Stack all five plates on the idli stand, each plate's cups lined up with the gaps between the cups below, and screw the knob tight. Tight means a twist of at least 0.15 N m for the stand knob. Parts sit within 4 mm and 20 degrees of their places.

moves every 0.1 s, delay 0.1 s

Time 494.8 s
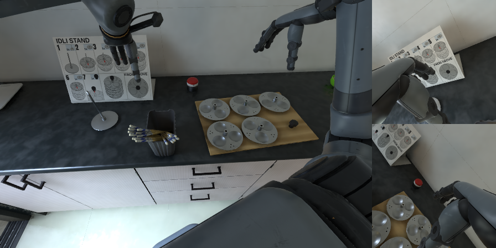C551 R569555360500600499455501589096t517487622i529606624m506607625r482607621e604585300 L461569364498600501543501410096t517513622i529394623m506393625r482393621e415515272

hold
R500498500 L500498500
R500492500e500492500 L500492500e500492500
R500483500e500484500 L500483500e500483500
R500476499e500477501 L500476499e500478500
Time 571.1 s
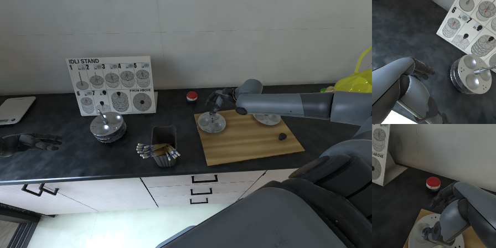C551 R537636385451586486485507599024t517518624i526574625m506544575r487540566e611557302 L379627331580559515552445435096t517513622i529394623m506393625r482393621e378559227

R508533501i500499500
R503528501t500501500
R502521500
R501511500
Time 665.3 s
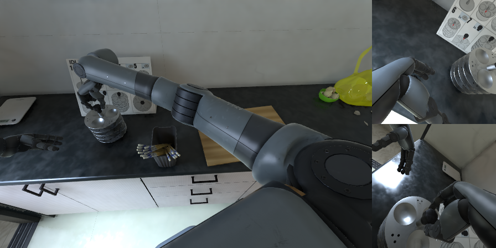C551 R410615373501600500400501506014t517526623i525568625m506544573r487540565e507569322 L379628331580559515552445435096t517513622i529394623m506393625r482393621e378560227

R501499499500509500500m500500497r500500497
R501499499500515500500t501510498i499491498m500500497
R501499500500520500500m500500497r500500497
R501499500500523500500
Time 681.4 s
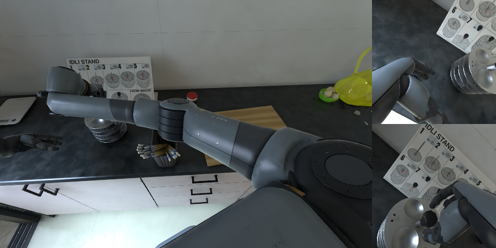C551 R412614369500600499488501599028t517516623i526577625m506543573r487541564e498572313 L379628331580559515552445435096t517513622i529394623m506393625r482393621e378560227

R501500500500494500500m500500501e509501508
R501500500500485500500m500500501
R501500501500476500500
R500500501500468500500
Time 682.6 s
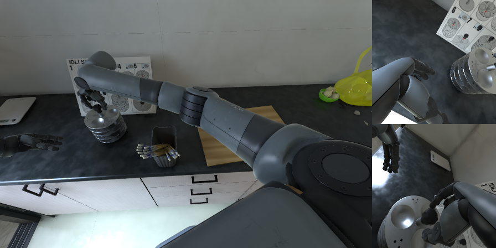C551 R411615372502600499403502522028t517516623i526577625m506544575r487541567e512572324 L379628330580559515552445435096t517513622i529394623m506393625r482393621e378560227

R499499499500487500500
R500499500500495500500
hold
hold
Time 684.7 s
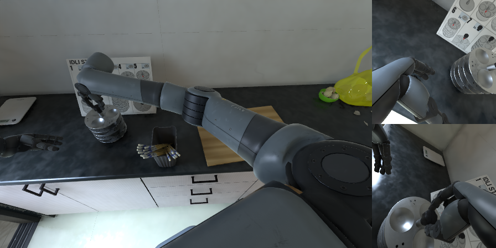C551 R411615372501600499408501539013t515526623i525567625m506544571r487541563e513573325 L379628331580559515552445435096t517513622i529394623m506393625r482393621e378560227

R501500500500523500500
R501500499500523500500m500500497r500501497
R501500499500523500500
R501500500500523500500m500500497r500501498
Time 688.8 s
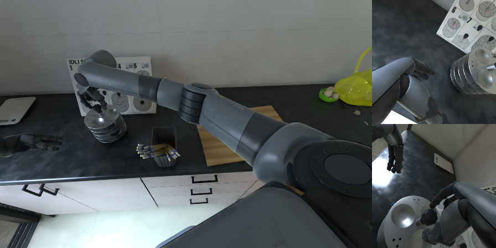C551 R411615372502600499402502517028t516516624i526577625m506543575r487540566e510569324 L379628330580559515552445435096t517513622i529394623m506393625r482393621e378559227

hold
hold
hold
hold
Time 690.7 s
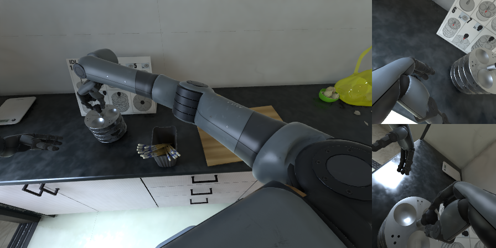C551 R410615372501600500400501506013t516525623i525566625m506544571r487540563e508567323 L379628331580559515552445435096t517513622i529394623m506393625r482393621e378560227

R501500500500515500500m500500497r500500497
R502500500500520500500
R502500500500522500500t504516496m500500497r500501497
R501500500500523500500
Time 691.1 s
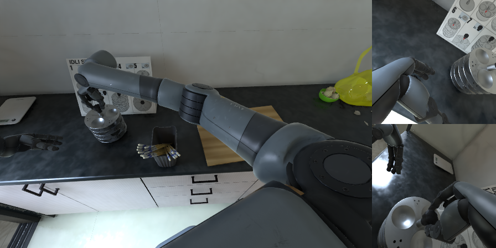C551 R411615372501600499404501527013t515525623i525566625m506544568r487541560e512571325 L379628331580559515552445435096t517513622i529394623m506393625r482393621e378560227

R502500500500523500500i499484495m500500497r500501498
R502500500500523500500
R502500500500524500500
R502500500500524500500t504516496m500501499r500501499
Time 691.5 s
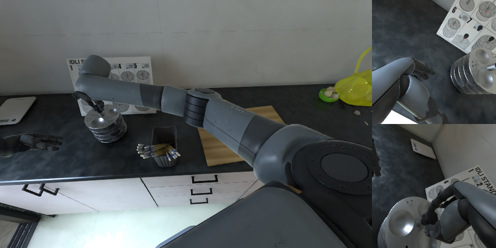C551 R411615371501600499418501558013t516525623i525566625m506544565r487542557e514574324 L379628331580559515552445435096t517513622i529394623m506393625r482393621e378560227

R501501500500523500500e492499495
R501501499500523500500
R501500499500523499500
R501500499500523499500
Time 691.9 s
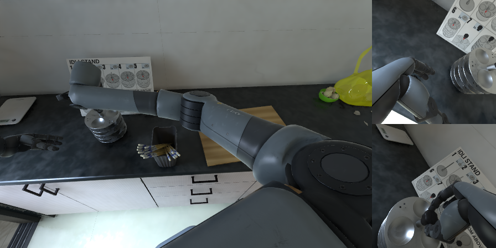C551 R412615371500600499443501582014t516525623i525566625m506545564r486543556e511575322 L379628331580559515552445435096t517513622i529394623m506393625r482393621e378560227

R501501499500523500500
R501501499500523500500
R501500500500520499500
R501500500500514499500
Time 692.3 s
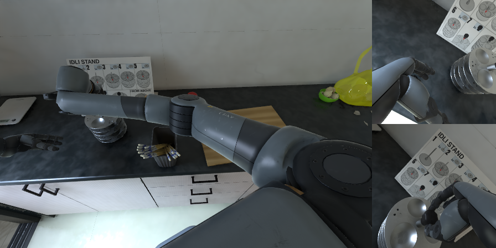C551 R412615370499600498475501597014t516525623i525566625m506545564r486543556e503573317 L379628331580559515552445435096t517513622i529394623m506393625r482393621e378560227

R501500500501508500500
hold
hold
hold
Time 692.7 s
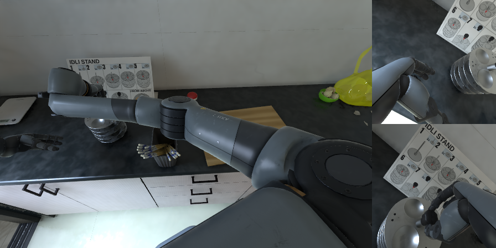C551 R412615369499600499489501599014t516525623i525566625m506545564r486543556e499572315 L379628331580559515552445435096t517513622i529394623m506393625r482393621e378560227

Rt504514497i499486496
Rt502506499i500494499
Rt500499500i500501500
Ri500501500
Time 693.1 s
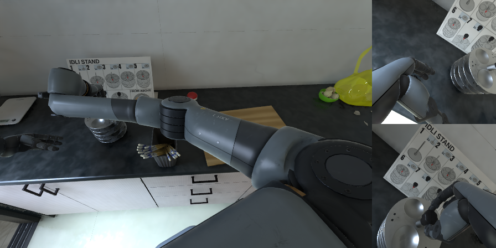C551 R412615369500600499488501599016t516524623i525567625m506545564r486543556e499572314 L379628331580559515552445435096t517513622i529394623m506393625r482393621e378560227

Rt500499500i500502500
Rt500498500i500502500
Rt500496500i500505500m500500501r500500501
Rt501491500i501508500m500499505r500499505
Rt501494500m500500506r500497506
R500500499m500500506r500498507
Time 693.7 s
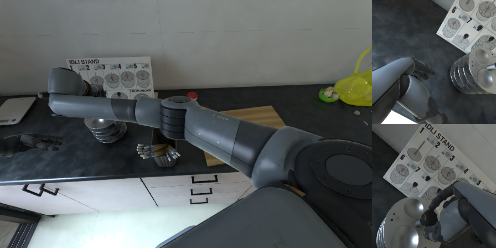C551 R412615369500600499488501599021t516521623i526571625m506545564r486543557e499572314 L379628331580559515552445435096t517513622i529394623m506393625r482393621e378560227

Rm500500506r500499505
Rm500500505r500500504
hold
R500500500500494500500
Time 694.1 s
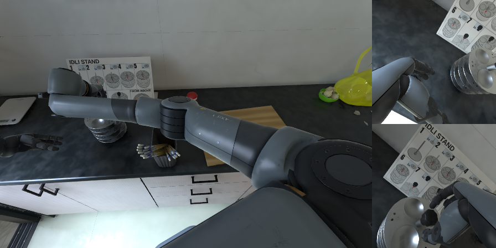C551 R412615369500600499488501599028t517516623i526576625m506544573r487540565e499572314 L379628331580559515552445435096t517513622i529394623m506393625r482393621e378560227

R500499501500486500500
R500499502499476500500
R500499501499467500500e526504519
R500500500500463500500
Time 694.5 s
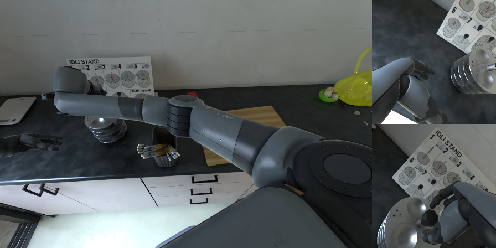C551 R412615370500600499469501595028t517515623i526577625m506544574r487540566e504574318 L379628331580558515552445435096t517513622i529394623m506393625r482393621e378560227

R500500500500462500500
R499500500499463500500
R498498501499463501500
R498498501500462501500
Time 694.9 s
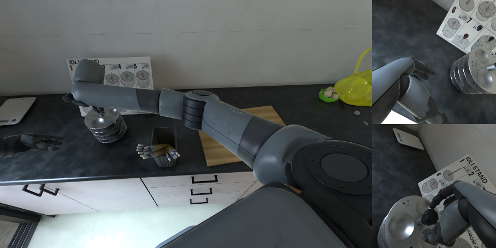C551 R412615371502600499424502565029t517515623i526577625m506544574r487540566e513574324 L379628331580559515552445435096t517513622i529394623m506393625r482393621e378560227

R499499501500463501500
R500499501499469500500
R499499500499477500500
R499500499500487500500
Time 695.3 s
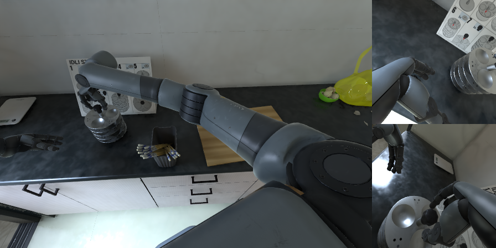C551 R411615372502600499402502517029t517515623i526577625m506544574r487540566e511569324 L379628330580559515552445435096t517513622i529394623m506393625r482393621e378560227

hold
hold
hold
hold
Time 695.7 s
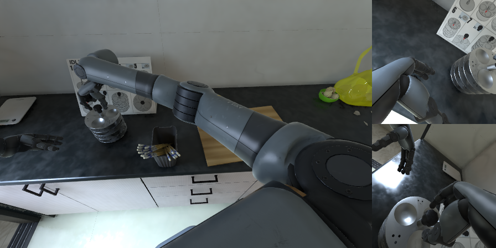C551 R410615372502600500400502506029t517515623i526577625m506544574r487540566e508567323 L379628331580559515552445435096t517513622i529394623m506393625r482393621e378560227

hold
Rt500505500i500495500
hold
Rt500505500i500494500
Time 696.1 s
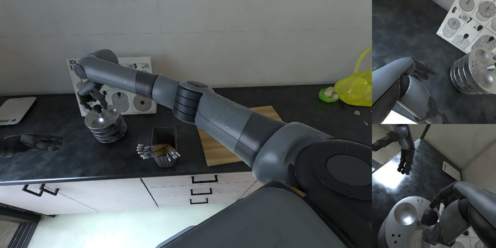C551 R410615372502600500400502506027t517516623i526576625m506544574r487540566e508567323 L379628331580559515552445435096t517513622i529394623m506393625r482393621e378560227

Rt500504500i500494500
Rt500504500i500494500
Ri500497500
Rt500504500i500500499
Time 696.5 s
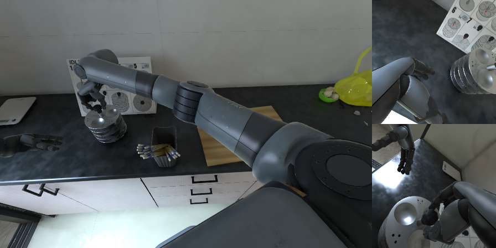C551 R410615372502600500400502506018t517522623i526569625m506544574r487540566e508567323 L379628331580559515552445435096t517513622i529394623m506393625r482393621e378560227

Rt500504500
R501499500500501500500t500501500i500497499
R500499500500506501500t500505499i499490498m500500499r500500499
R500500500500512501500t501511497i499483496m500500497r500500497
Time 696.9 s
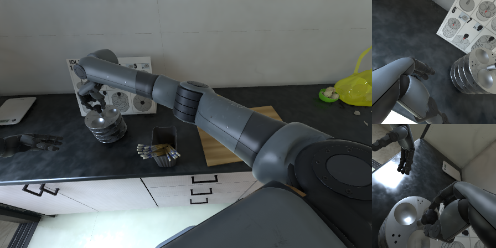C551 R411615372502600500400502506016t517525624i526570625m506544574r487540566e508568323 L379628331580559515552445435096t517513622i529394623m506393625r482393621e378560227

R501500500500518500500t502516496i499482495
R502500500500522500500m500500497r500500497e513506505
R502500500500523500500t503516496m500500497r500500497
R502500500500523500500m500500497
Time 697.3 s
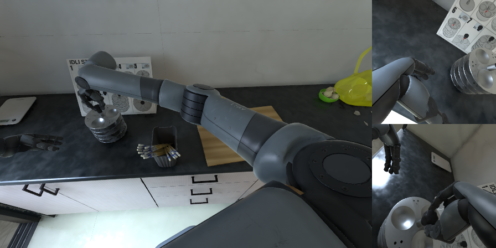C551 R411615372501600499405501531014t515525623i525566625m506544571r487540563e513571325 L379629331580559515552445435096t517513622i529394623m506393625r482393621e378560227

R502500500500523500500m500500497r500500497
R502500500500523500500
R502500500500523500500t504516496m500500497r500501497
R501500500500523500500
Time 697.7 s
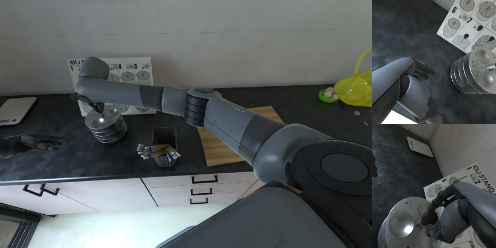C551 R412615371501600499421501561013t515525623i525566625m506544568r487540560e514574325 L379629331580559515552445435096t517513622i529394623m506393625r482393621e378560227

R501500500500523500500
R501500500500524500500t504514497i499485496m500500497r500501499
R501500500500523499500t503509498i499490497r500501499
R501500499500523499500t503507499i500493498m500501498r500501499
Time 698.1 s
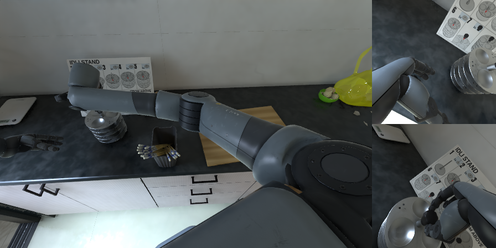C551 R412615370500600499447501585014t516525623i525566625m506544565r487541558e510575322 L379629331580559515552445435096t517513622i529394623m506393625r482393621e378560227

R501500499500523500500r500501499
R501500499500521500500
R501500499500517500500
R500500499500511500500
